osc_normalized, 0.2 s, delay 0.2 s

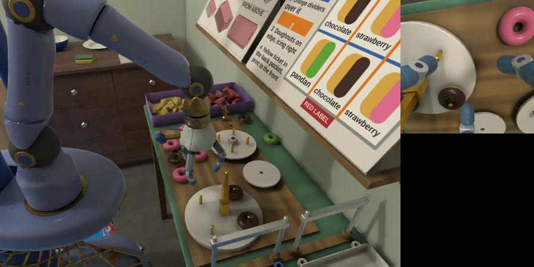R 457 52 109, 3 0 -100, 27 96 0, 71, tips 0 -44 146, 38 22 147, -38 22 146. Base. Camera 515 -483 619, -8 80 -59, 99 10 0

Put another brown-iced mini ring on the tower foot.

[-0.091, 0.131, -0.013, 0.007, -0.007, -0.224, 0.00, 0.000, 0.000, 0.000, 0.000, 0.000, 0.000, 0.000, 0.000, 0.000, 0.000, 0.000, 0.000]
